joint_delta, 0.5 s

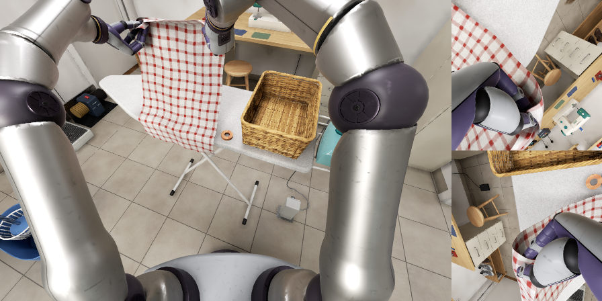R joints -32 36 54 144 -52 6, 658 32 1230, 93 37 -5, 5 -24 -97, 0, tips 16 45 137, 23 55 138, 6 54 139, -12 53 134. L joints -1 35 48 14 44 129, 758 289 1194, 85 -51 13, -20 -7 98, 0, tips 16 -45 137, 23 -57 139, 6 -53 138, -12 -52 134. Camera 45 0 1436, 61 0 -79, -1 -100 0

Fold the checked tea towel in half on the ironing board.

R544528562498549473500t506540477i498473486m500485492r499501500 L505558519454468491500t506458476i498529486m500514492r499499500
